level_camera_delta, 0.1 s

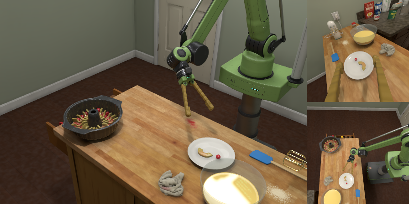R 200 738 1082, 35 60 -72, -90 0 -44, 96. Camera 1798, 1 54 84, 100 -1 0

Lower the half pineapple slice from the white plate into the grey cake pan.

R500503500
